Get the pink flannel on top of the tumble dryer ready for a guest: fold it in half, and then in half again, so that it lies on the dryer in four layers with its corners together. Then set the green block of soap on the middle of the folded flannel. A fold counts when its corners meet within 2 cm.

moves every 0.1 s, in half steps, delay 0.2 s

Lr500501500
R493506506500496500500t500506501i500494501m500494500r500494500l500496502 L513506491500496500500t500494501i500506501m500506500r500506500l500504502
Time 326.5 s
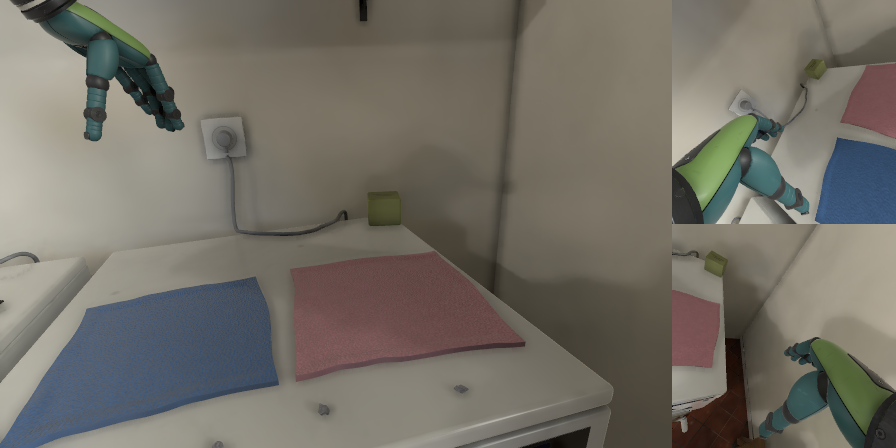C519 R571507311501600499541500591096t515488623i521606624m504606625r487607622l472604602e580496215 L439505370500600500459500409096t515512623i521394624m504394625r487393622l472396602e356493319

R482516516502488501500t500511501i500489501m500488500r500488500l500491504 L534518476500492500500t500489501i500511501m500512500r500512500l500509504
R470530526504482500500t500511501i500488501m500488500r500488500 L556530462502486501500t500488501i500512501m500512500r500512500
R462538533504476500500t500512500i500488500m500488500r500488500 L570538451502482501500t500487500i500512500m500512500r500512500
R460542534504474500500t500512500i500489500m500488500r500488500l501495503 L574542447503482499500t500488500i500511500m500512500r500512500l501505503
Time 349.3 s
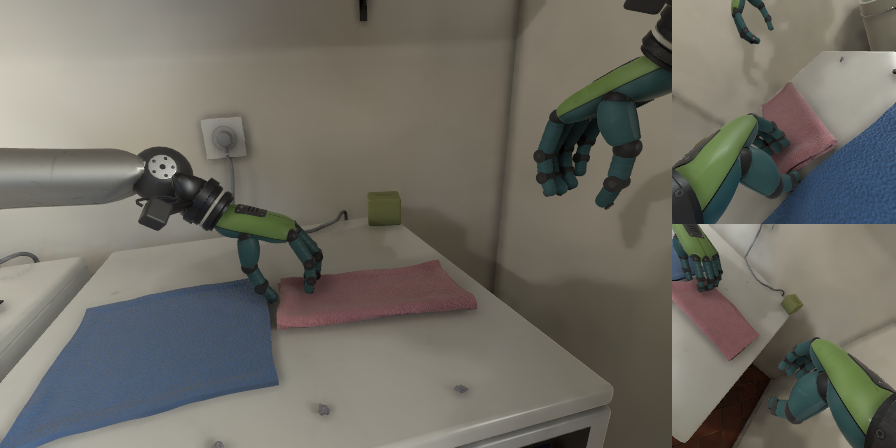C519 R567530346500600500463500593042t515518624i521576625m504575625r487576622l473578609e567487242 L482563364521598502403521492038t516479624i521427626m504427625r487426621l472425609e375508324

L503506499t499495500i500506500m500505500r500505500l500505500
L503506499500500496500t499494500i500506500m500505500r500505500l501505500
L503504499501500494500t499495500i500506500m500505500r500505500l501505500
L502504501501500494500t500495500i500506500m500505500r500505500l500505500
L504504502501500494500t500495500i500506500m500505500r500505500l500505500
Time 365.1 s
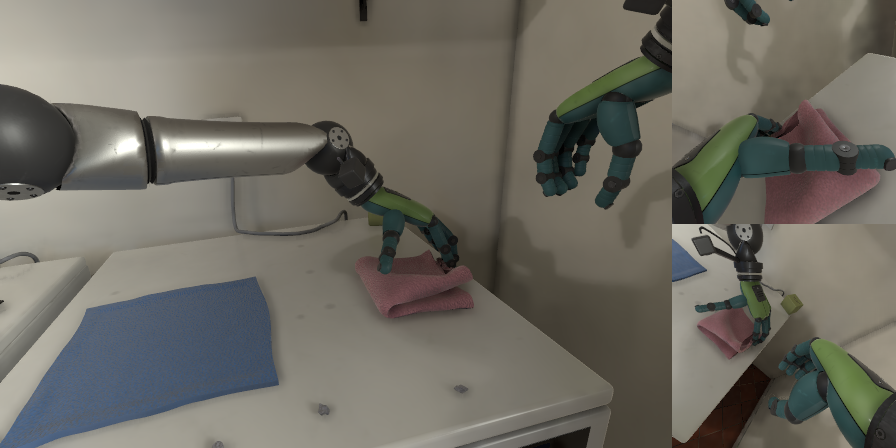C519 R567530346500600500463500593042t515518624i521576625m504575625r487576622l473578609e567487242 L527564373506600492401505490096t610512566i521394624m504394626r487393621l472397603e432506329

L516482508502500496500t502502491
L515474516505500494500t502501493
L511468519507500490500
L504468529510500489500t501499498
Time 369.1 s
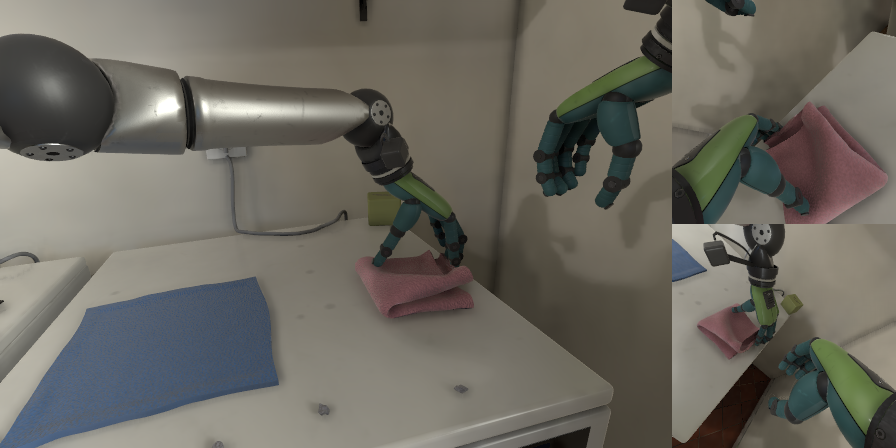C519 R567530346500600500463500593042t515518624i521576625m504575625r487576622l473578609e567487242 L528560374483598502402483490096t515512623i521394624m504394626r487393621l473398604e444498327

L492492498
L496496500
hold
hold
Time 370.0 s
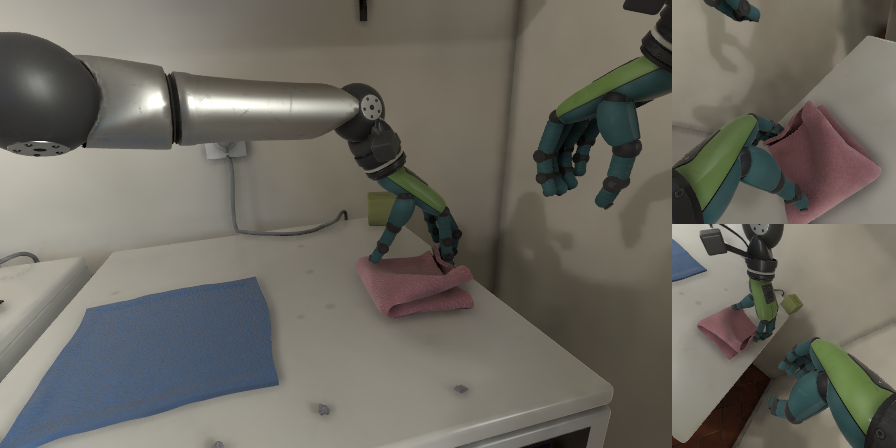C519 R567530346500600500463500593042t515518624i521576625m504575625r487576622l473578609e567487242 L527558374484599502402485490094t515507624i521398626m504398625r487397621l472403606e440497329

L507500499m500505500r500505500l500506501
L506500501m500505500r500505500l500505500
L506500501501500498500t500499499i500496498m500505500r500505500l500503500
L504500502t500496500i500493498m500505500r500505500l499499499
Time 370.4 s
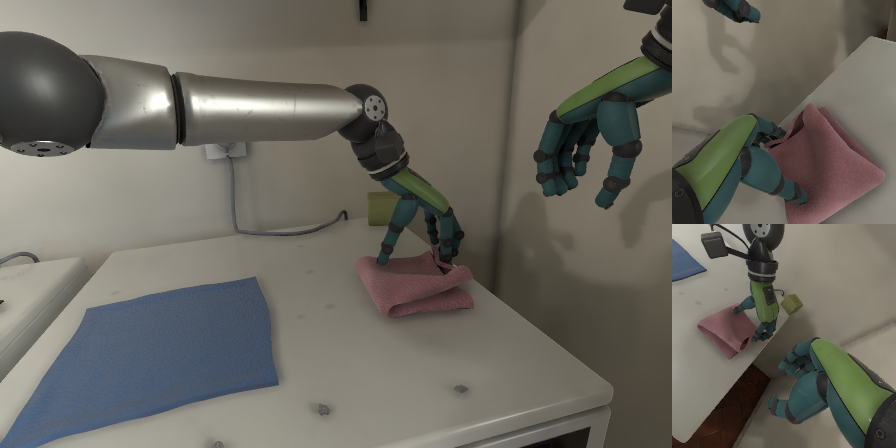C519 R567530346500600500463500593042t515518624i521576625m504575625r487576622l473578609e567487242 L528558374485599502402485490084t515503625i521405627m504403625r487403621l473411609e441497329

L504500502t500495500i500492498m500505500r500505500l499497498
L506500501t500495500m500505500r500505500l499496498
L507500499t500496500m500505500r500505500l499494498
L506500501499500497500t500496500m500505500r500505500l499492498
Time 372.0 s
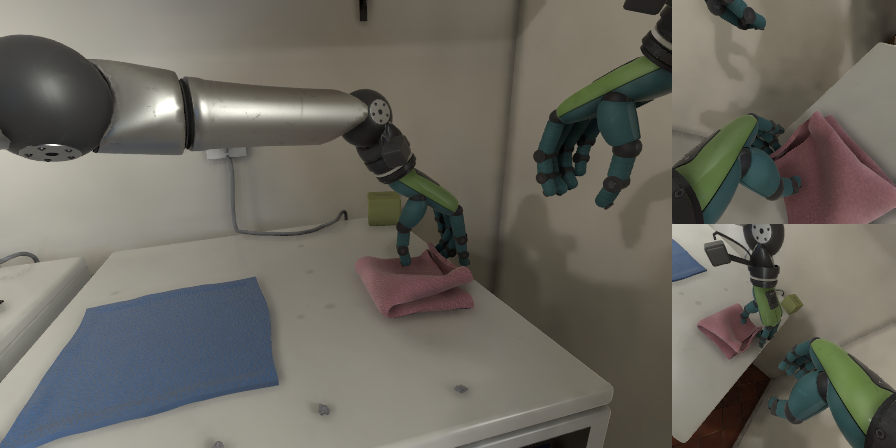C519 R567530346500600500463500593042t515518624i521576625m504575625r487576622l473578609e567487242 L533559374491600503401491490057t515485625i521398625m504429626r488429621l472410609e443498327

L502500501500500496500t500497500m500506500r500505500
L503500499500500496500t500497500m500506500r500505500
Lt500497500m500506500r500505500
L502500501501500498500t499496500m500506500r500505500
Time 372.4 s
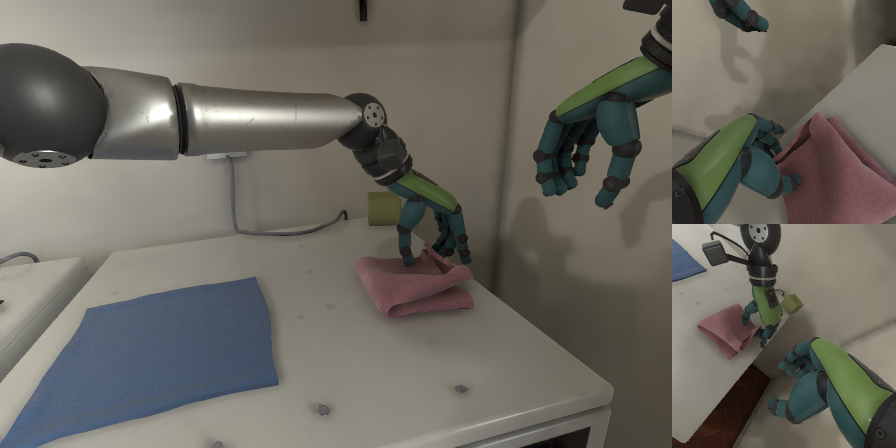C519 R567530346500600500463500593042t515518624i521576625m504575625r487576622l473578609e567487242 L533559375495600503401496490051t515482625i521398625m504435626r488435621l472410609e442499328

L502500501501500498500m500506500r500505500
L503500499499500497500t500496500m500506500r500505500
L502500501499500497500t500496500m500506500r500505500
Lt500496500m500506500r500505500
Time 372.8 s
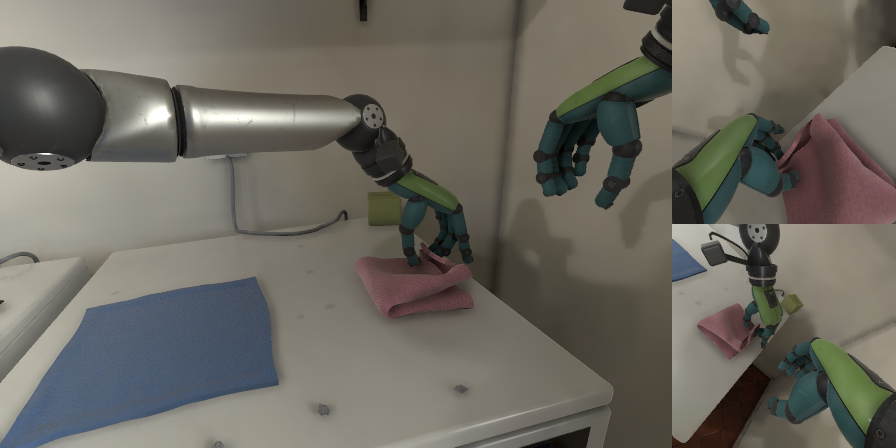C519 R567530346500600500463500593042t515518624i521576625m504575625r487576622l473578609e567487242 L534559375497600504401497490044t515478625i521398625m504442626r488441622l472410609e441500328

L502500501501500498500t500496500m500506500r500505500
Lt500496500m500505500r500505500
L500500500501500498500t500496500r500505500
Lt500496500m500502499
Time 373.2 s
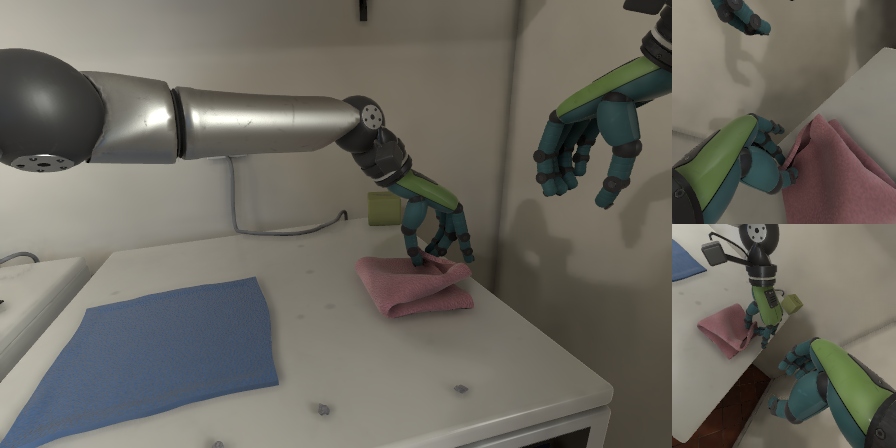C519 R567530346500600500463500593042t515518624i521576625m504575625r487576622l473578609e567487242 L534559375499600504400499490034t515473625i521398625m504450626r488448622l472410609e441500328

L500500500t500496500
Lt500495499
L500498500t500495500
L496488500501500494500t500495500
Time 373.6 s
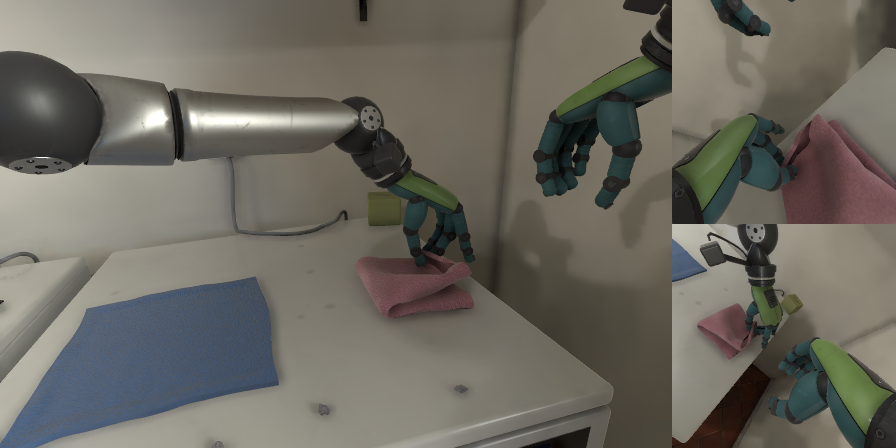C519 R567530346500600500463500593042t515518624i521576625m504575625r487576622l473578609e567487242 L534559375500600504400500490029t515469625i521398625m504453626r488453622l472410609e440500328

L492478498501500489500t500495499
L489476499500500487500t500493499
L491476500500500487500
L494486499500500491500
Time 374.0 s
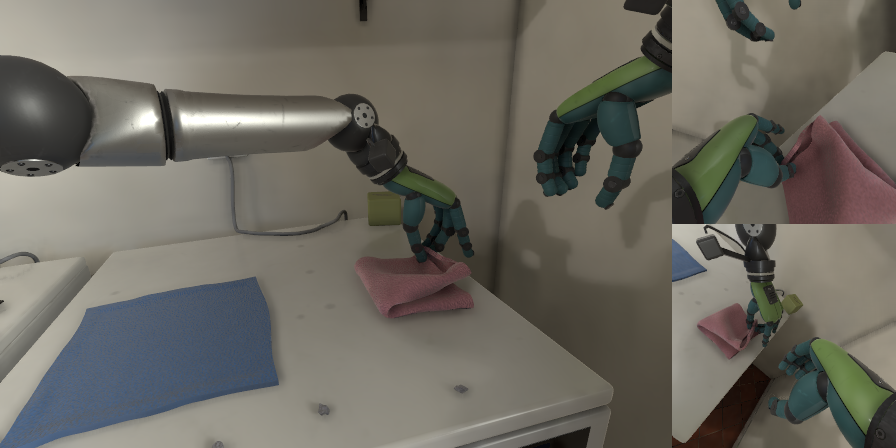C519 R567530346500600500463500593042t515518624i521576625m504575625r487576622l473578609e567487242 L534556375503600504401504490027t515467625i521398625m504452626r488453622l472410609e436501329

Lt500494499
Lt500495498i500501500m500504498r499483501
Lt501488496i500504501m501506497r500478500
Lt501482493i500507502m501507496
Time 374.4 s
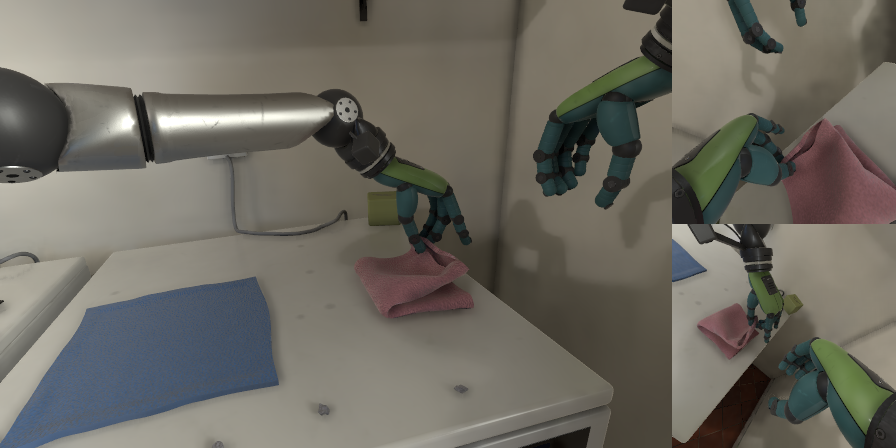C519 R567530346500600500463500593042t515518624i521576625m504575625r487576622l473578609e567487242 L533553374510599504401511490025t515464625i521398625m504451627r488453622l472410609e431502330

Lt501482493i500504501m501508496
hold
Lt500487495i500501500
hold
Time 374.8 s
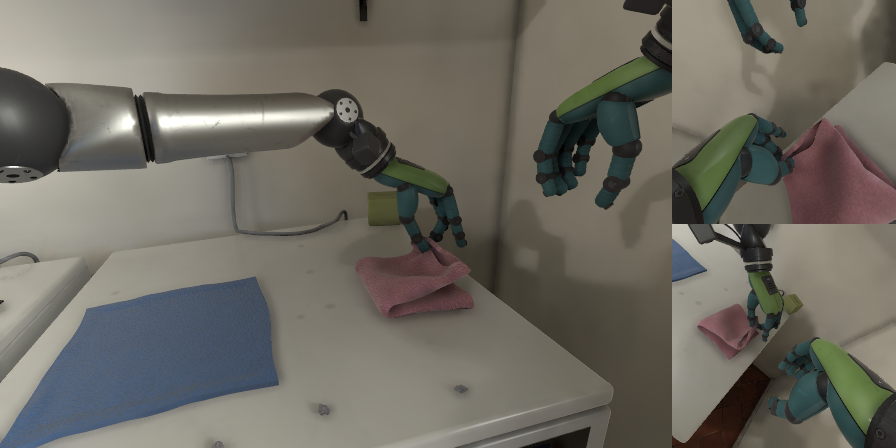C519 R567530346500600500463500593042t515518624i521576625m504575625r487576622l473578609e567487242 L533553374510599504401511490016t517458623i521406627m504449627r488432622l472410609e431502330

hold
L496484498501500498500
L492468498501500494500
L483460499502500492500
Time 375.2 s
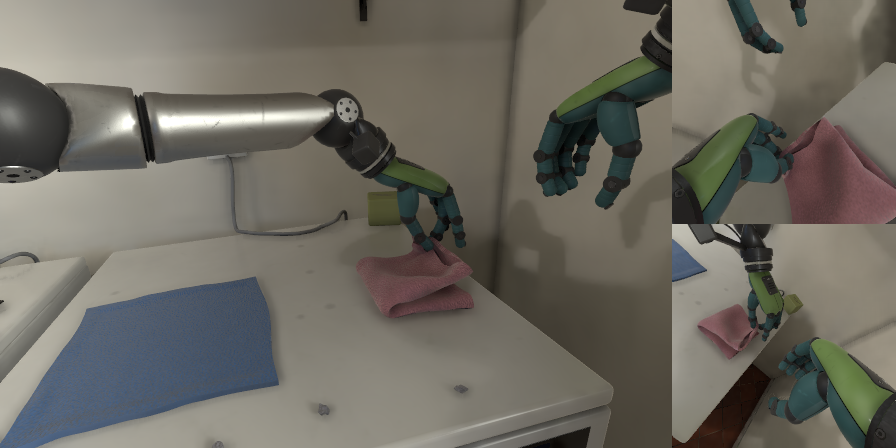C519 R567530346500600500463500593042t515518624i521576625m504575625r487576622l473578609e567487242 L533553375510599504401511490011t518454622i521407628m504449627r488431622l472410609e431502330

L473464496502500492500e451492514
L462470495500500491500
L453478496499500493500
L453488496501500494500
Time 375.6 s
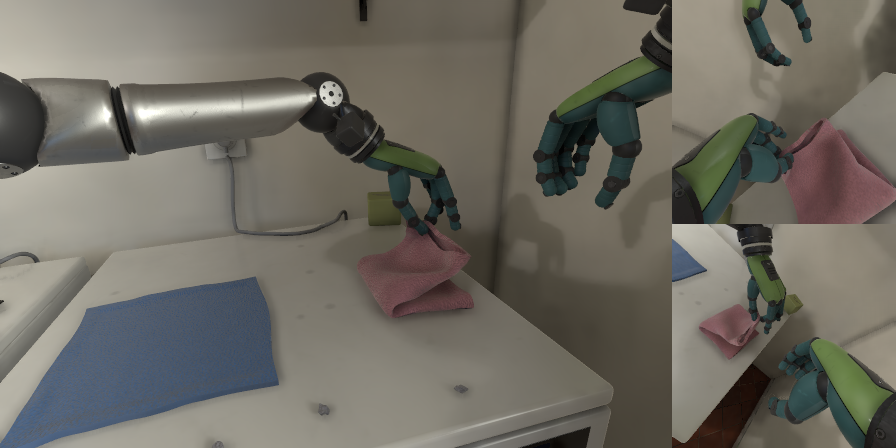C519 R567530346500600500463500593042t515518624i521576625m504575625r487576622l473578609e567487242 L530547374514599505402515490010t519453622i521407627m504449627r488431622l472410609e423501333

L461494497500500496500
L477498498
hold
hold
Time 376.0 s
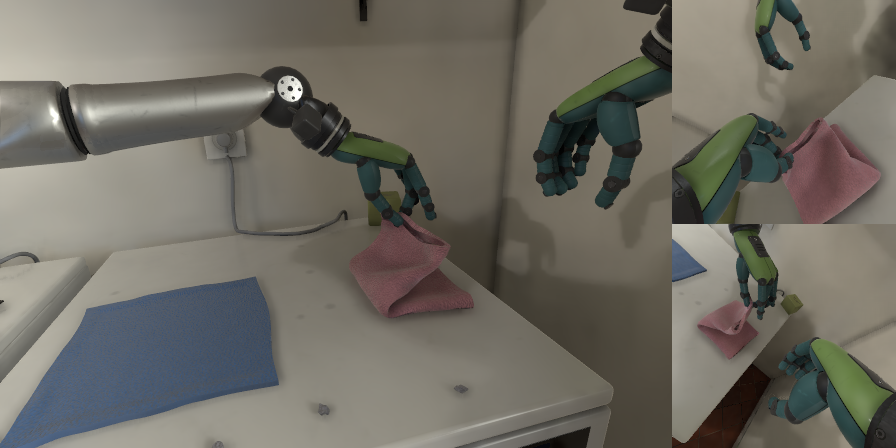C519 R567530346500600500463500593042t515518624i521576625m504575625r487576622l473578609e567487242 L520542373520598506403521490010t519453622i521407627m504449627r488431622l472410609e411502334

hold
hold
hold
hold
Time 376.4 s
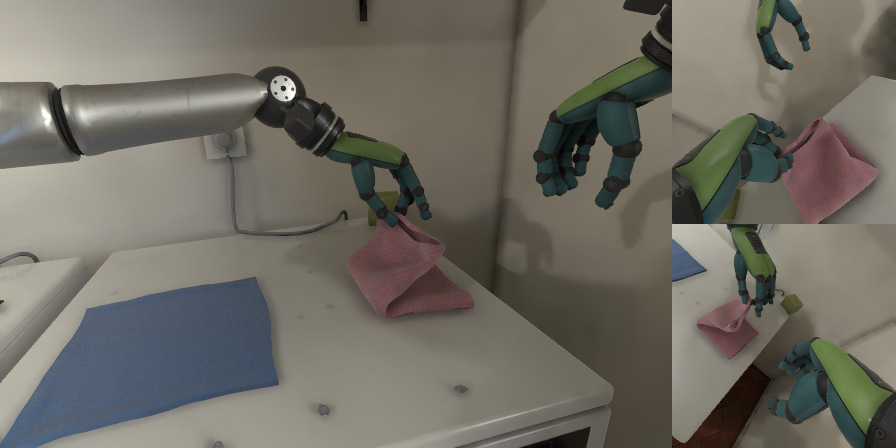C519 R567530346500600500463500593042t515518624i521576625m504575625r487576622l473578609e567487242 L519542373520598506403521490010t519453622i521407627m504449627r488431622l472410609e410502334

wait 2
L511512501501500498500
L523524502500500496500
L532534502501500494500
L536538504502498492500
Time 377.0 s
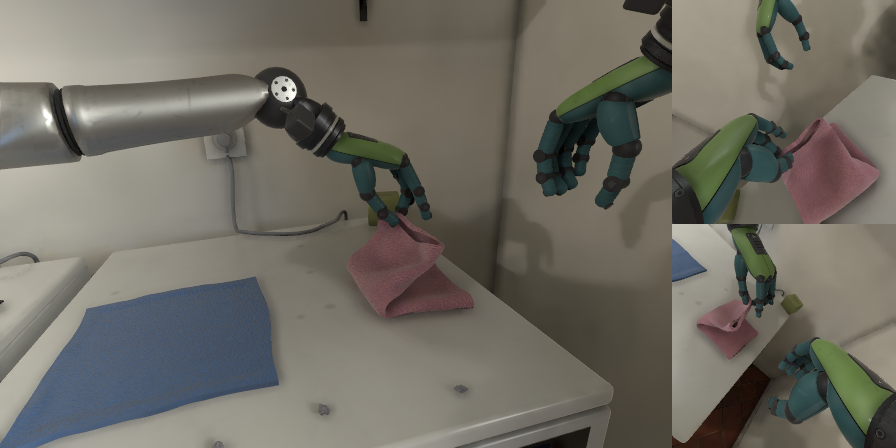C519 R567530346500600500463500593042t515518624i521576625m504575625r487576622l473578609e567487242 L520542373520598506403521490010t519453622i521407627m504449627r488431622l472410609e411502334

L531542504501498489500
L527544504501500489500
L521538503502500492500
L517530501503500495500t498493497
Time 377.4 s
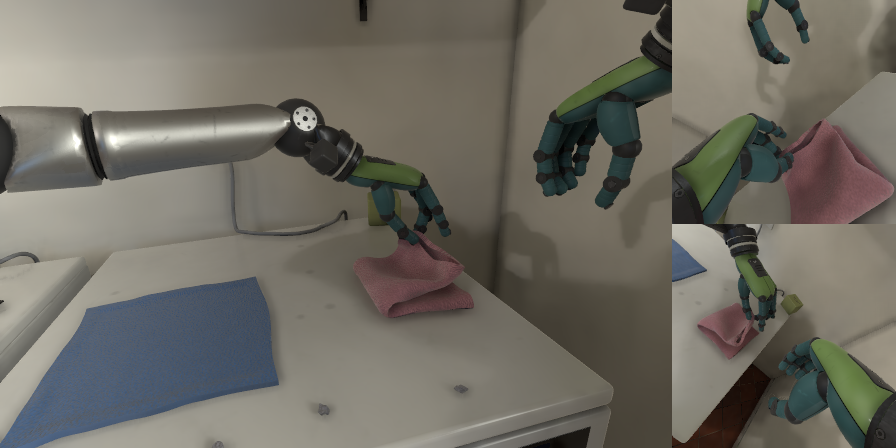C519 R567530346500600500463500593042t515518624i521576625m504575625r487576622l473578609e567487242 L527551374526596506404527490010t519453622i521407627m504449627r488431622l472410609e417507331

L513520502
L508512502
hold
L501502498
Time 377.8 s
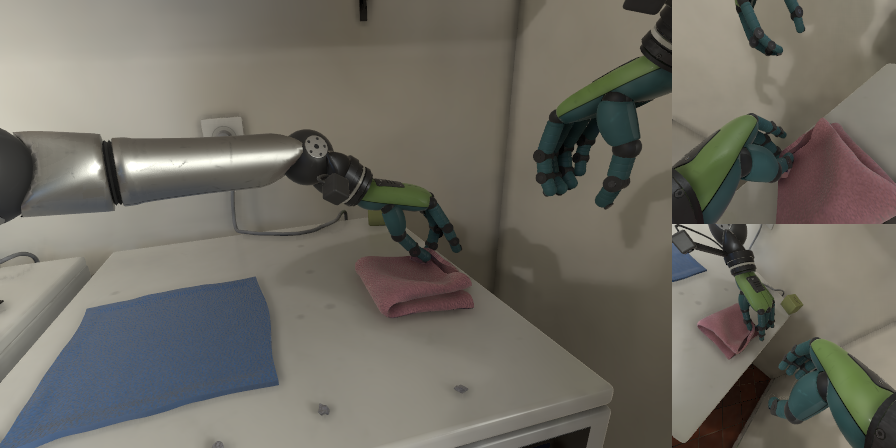C519 R567530346500600500463500593042t515518624i521576625m504575625r487576622l473578609e567487242 L531558374530595507405531491010t519453622i521407627m504449627r488431622l472410609e422512328

hold
hold
Lt498494497m501508496r500499500
Lt497504500i500502500m500499498r500496500l500501500
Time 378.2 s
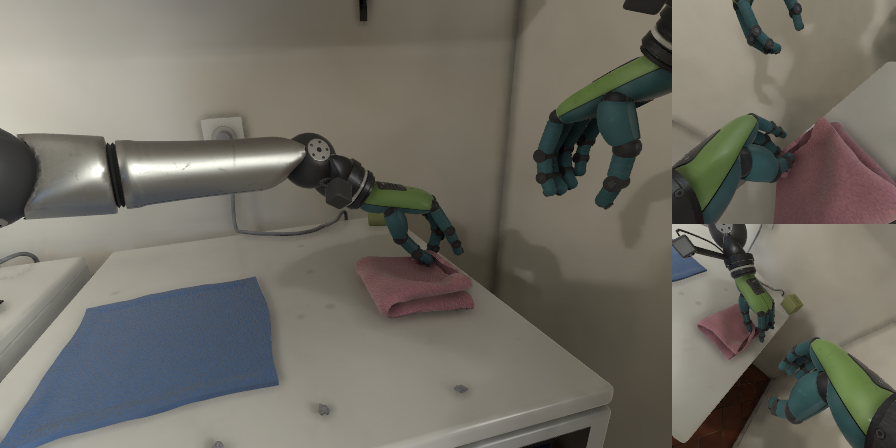C519 R567530346500600500463500593042t515518624i521576625m504575625r487576622l473578609e567487242 L532559374530595507405531491010t519453622i521407627m504449627r488431622l472410609e423512328

L502498501t496523503i500506499m500484500r500489500l499500500
Lt496536503i501504499m500470499r500487500l499500500
Lt497534502i501505498r500489500l500502500
Lt499519500m501485498l501501500
Lt500509500i500503499m500492499l501502500
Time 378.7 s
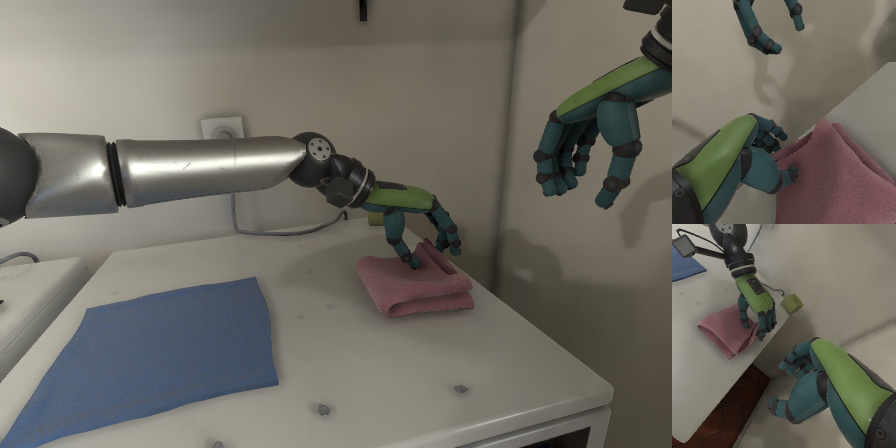C519 R567530346500600500463500593042t515518624i521576625m504575625r487576622l473578609e567487242 L532558374530595507405531491035t516472624i521412627m504434627r488421622l471410609e423512328

Lt500505500
hold
hold
hold
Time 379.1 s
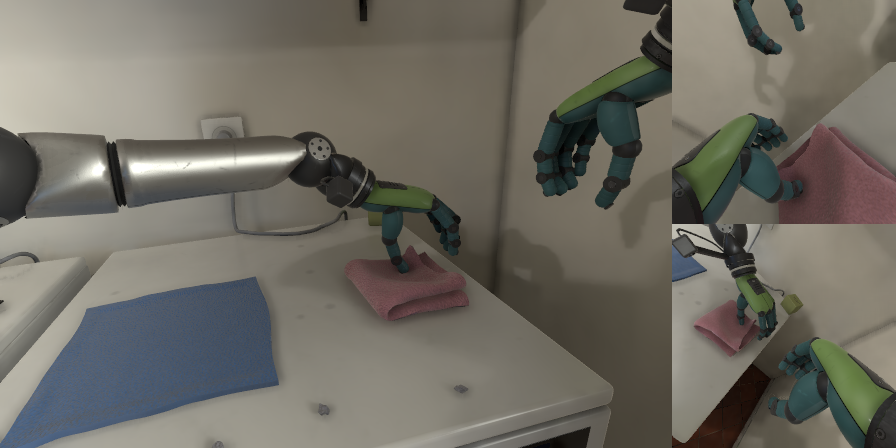C519 R567530346500600500463500593042t515518624i521576625m504575625r487576622l473578609e567487242 L532558374530595507405531491060t515491624i521416625m504416625r488415622l473413609e423512328

hold
L500500500
L502498501t500501500
L504496500
L504496500
L504492500
L510480498t500499500
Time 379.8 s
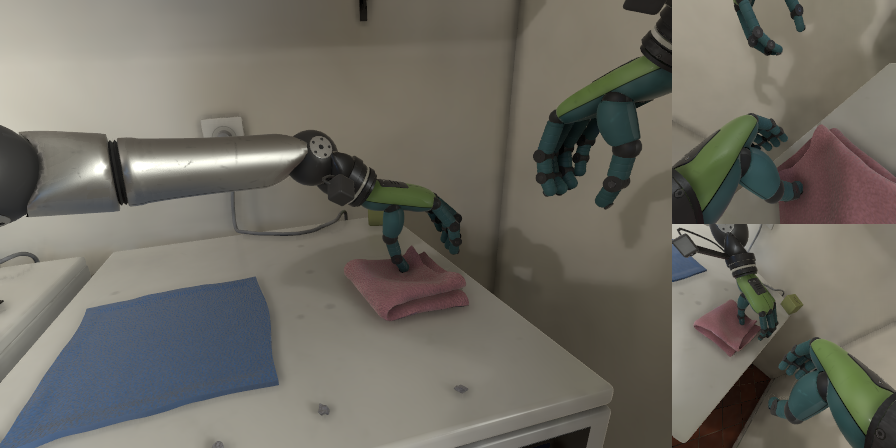C519 R567530346500600500463500593042t515518624i521576625m504575625r487576622l473578609e567487242 L533558374530595507405531491062t515492624i521416625m504416625r488415622l473413609e423511328

L513468495e505480509
L513464500t500498500e506476510
L508468511
L500484529497500505500
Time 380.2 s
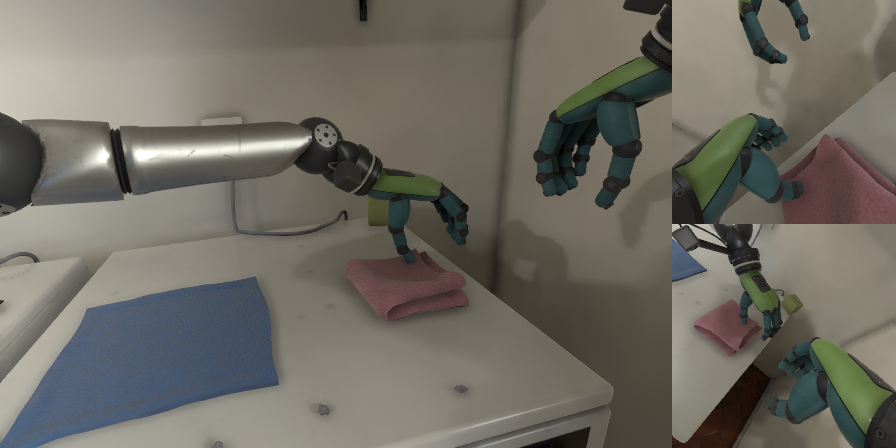C519 R567530346500600500463500593042t515518624i521576625m504575625r487576622l473578609e567487242 L535553374530595507405531491061t515492624i521416625m504416625r488415622l473413609e424509329

L491496547495502511500
L485504555494502513500
L482506551494500513500
L487504532497500507500
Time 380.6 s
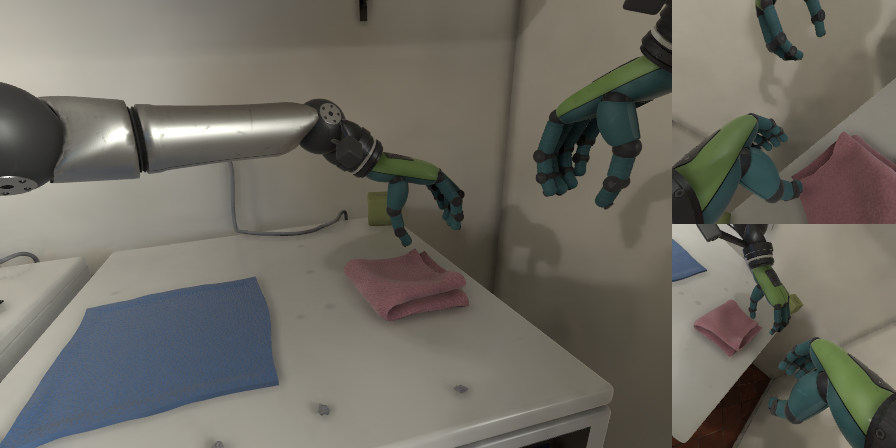C519 R567530346500600500463500593042t515518624i521576625m504575625r487576622l473578609e567487242 L534550381525597504404526491060t515491624i521416625m504416625r488415622l473413609e429505330

hold
hold
L500500500
L501500498501500503500
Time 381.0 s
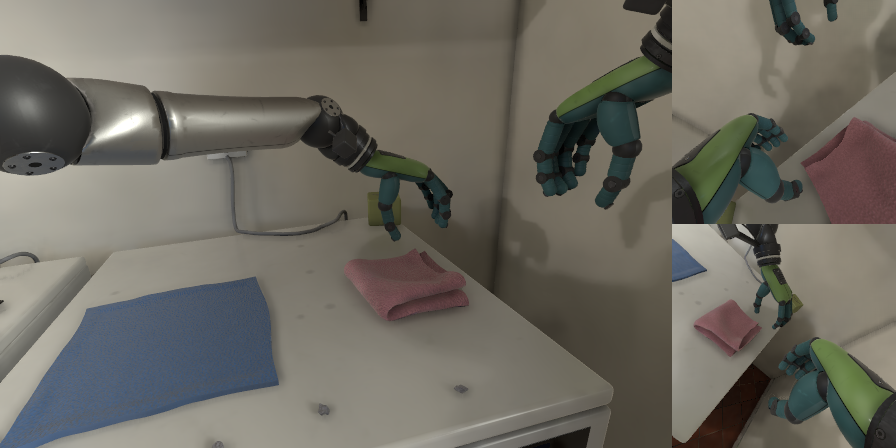C519 R567530346500600500463500593042t515518624i521576625m504575625r487576622l473578609e567487242 L532551386521598502403521490060t515491624i521416625m504416625r488415622l473413609e436500329

L502502490499496511500
L505502480499490521500
L506504474498488528500
L507506470498488532500
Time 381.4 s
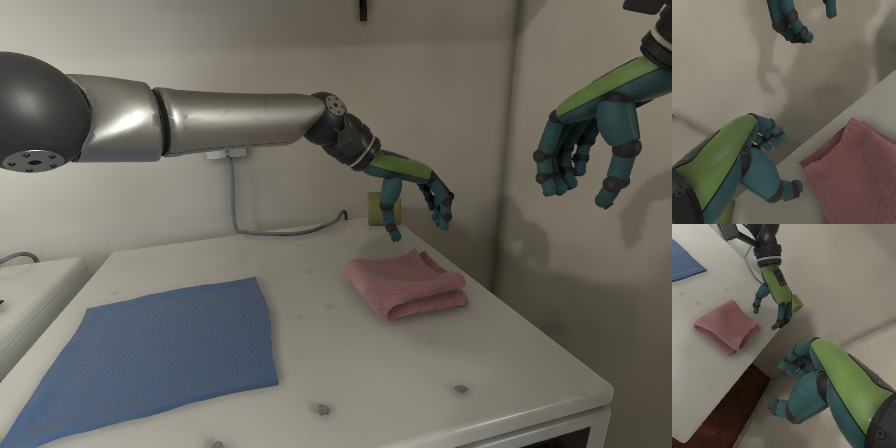C519 R567530346500600500463500593042t515518624i521576625m504575625r487576622l473578609e567487242 L532551385516599502402516488060t515491624i521416625m504416625r488415622l473413609e436500330

L509510471498488532500
L508512475498490528500
L506516478498492523500
L507518481498496519500
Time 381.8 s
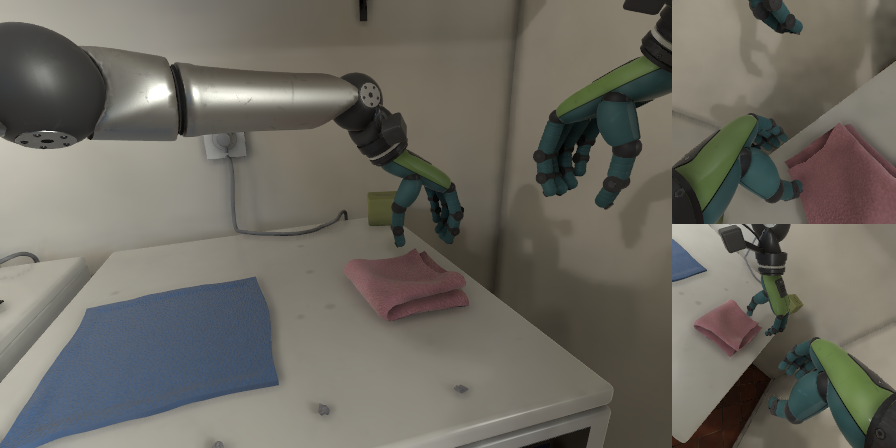C519 R567530346500600500463500593042t515518624i521576625m504575625r487576622l473578609e567487242 L533553379493600501402493479060t515491624i521416625m504416625r488415622l473413609e441495329

L507522486498498514500
L505526489497500512500
L504524491498500508500
L503518493500500504500
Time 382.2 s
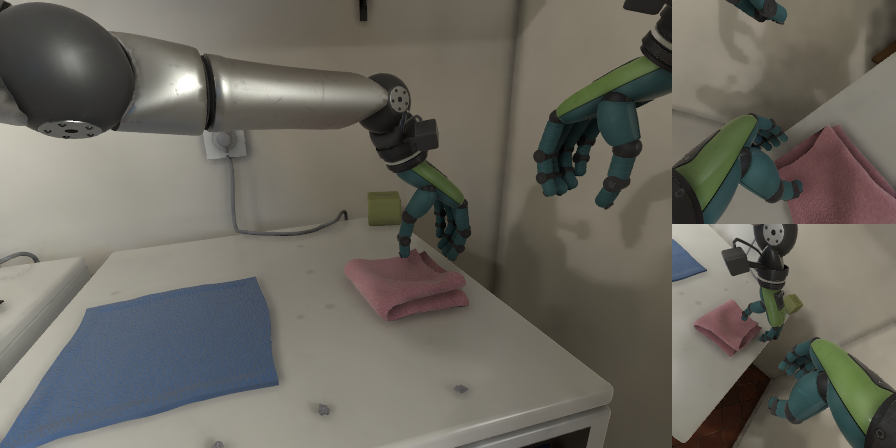C519 R567530346500600500463500593042t515518624i521576625m504575625r487576622l473578609e567487242 L533557375480598499405480476060t515491624i521416625m504416625r488415622l473413609e450493326

L495514496
L490508498499502502500
L487504498
L490500498500500500500
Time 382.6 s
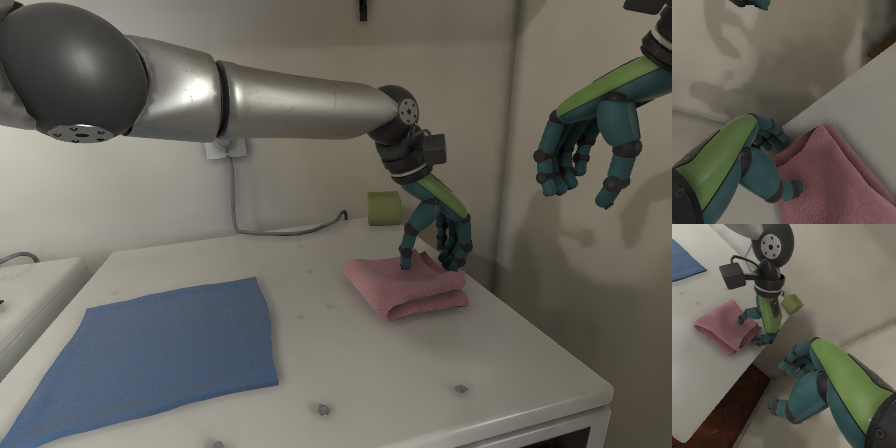C519 R567530346500600500463500593042t515518624i521576625m504575625r487576622l473578609e567487242 L533561374477597498406477476060t515491624i521416625m504416625r488415622l473413609e454494323

L488498497
L486496498501500498500
L486494496500500496500
L488492497501500494500e460500519
